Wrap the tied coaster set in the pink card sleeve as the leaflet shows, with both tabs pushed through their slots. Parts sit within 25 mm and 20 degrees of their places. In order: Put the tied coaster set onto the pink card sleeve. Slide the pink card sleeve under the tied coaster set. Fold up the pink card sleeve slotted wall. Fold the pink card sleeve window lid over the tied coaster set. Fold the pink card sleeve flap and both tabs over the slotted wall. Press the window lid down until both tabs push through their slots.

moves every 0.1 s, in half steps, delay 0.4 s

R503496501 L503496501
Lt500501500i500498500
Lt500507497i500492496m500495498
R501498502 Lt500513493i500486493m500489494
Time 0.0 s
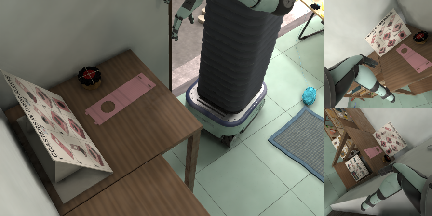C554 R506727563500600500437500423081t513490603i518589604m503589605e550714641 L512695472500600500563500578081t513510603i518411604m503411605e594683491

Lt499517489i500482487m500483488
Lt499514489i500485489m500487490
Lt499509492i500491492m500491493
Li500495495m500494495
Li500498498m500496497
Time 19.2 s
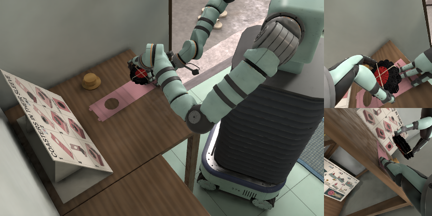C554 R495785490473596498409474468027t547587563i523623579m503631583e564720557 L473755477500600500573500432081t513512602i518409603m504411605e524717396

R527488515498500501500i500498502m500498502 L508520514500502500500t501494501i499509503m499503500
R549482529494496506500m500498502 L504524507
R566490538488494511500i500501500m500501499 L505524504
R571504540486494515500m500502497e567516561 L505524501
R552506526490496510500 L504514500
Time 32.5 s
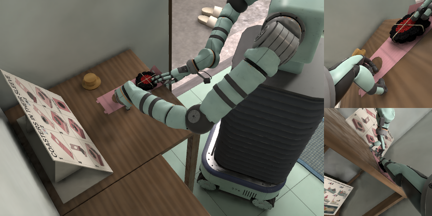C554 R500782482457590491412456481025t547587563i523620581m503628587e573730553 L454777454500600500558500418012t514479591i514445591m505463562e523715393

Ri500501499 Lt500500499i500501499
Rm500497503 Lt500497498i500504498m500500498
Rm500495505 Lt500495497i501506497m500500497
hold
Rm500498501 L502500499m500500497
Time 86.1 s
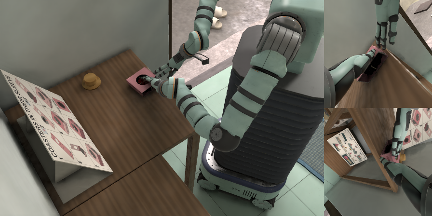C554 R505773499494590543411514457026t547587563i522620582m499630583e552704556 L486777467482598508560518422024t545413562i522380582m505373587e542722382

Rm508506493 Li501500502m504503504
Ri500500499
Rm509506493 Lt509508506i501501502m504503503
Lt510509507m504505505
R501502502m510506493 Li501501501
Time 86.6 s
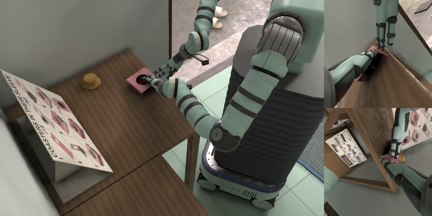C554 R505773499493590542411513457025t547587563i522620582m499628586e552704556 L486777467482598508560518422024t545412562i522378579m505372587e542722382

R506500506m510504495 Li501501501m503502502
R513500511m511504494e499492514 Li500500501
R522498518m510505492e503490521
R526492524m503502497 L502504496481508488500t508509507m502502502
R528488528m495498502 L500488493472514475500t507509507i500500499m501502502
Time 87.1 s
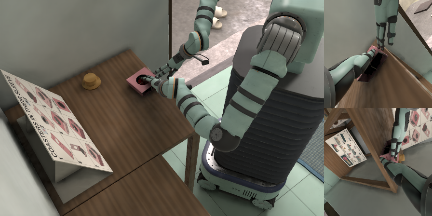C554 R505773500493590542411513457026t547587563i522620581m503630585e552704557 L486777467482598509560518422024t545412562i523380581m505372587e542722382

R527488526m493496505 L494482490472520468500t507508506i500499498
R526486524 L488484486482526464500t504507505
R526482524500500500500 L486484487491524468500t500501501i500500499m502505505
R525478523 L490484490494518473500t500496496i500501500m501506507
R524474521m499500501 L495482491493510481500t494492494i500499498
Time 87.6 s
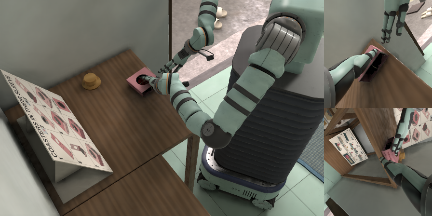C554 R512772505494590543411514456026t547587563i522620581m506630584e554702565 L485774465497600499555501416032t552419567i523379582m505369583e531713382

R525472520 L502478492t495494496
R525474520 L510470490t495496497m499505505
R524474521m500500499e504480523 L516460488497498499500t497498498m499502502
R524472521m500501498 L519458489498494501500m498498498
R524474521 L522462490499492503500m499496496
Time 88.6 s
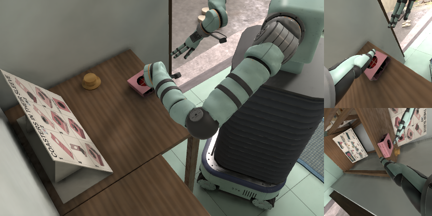C554 R523760516493590543411514456025t547587563i522620581m504628587e558695579 L488760459514599495546488412024t546413562i522381584m504372586e524697378

hold
R503498501
L503498501
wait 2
L521478481
L540458461
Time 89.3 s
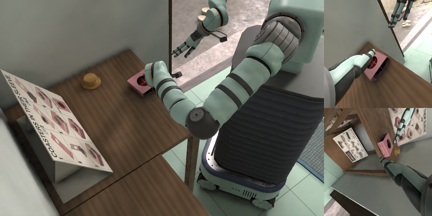C554 R523760517494590543411515456024t547587563i522620581m504627589e558695579 L488761459515599495546488412024t546413562i522381583m504371586e524697378

L547452452
L548452451
L547452452
L542456457
L527472475499500498500
hold
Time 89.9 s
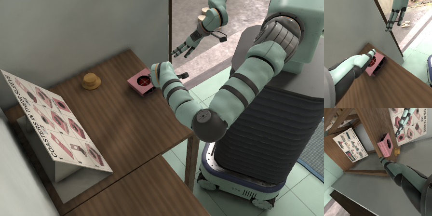C554 R523760517494590543411515456024t547587563i522620581m504627589e558695579 L496753451514599495546489412024t546413562i522381583m504371586e530685367

L503496501
hold
hold
hold
Li500499498
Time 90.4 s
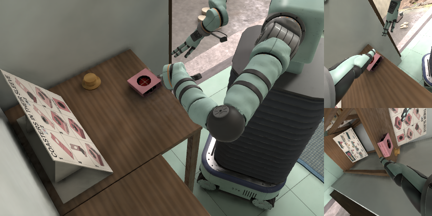C554 R523760517494590543411515456024t547587563i522620581m504627589e558695579 L503746444515599494546488412024t546413562i522381583m504371586e535675363

hold
hold
hold
hold
hold
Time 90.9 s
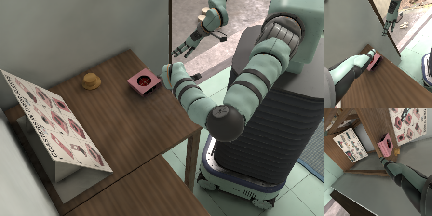C554 R523760517494590543411515456024t547587563i522620581m504627589e558695579 L503746444515599494546488412024t546413562i522381583m504371586e535675363

hold
hold
hold
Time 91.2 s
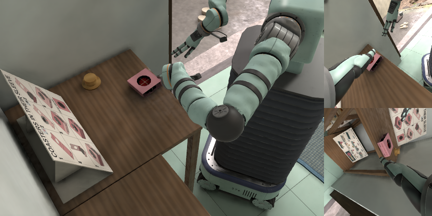C554 R523760517494590543411515456024t547587563i522620581m504627589e558695579 L502746444515599494546488412024t546413562i522382584m504371586e535675363

hold
hold
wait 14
Li500498497
done
